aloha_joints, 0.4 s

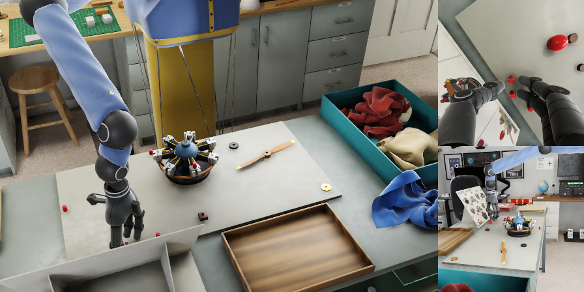R joints 98 35 -126 61 -66 21 -27, 948 -465 48, -2 1 -100, -82 57 2, 25, tips 0 -24 177, 15 23 178, -15 23 178. Torso joints 730. Base. Camera 1808 -508 1014, -74 26 -62, 35 94 -1
[1.712, 0.612, -2.195, 1.064, -1.145, 0.369, -0.477, 0.16, 0.000, -0.024, 0.177, 0.015, 0.023, 0.178, -0.015, 0.023, 0.178, 0.730, 0.000, 0.000, 0.000]

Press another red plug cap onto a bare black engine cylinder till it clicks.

[1.684, 0.619, -2.154, 1.054, -1.161, 0.339, -0.493, 0.06, 0.000, -0.015, 0.177, 0.015, 0.015, 0.178, -0.015, 0.015, 0.178, 0.728, 0.000, 0.000, 0.000]
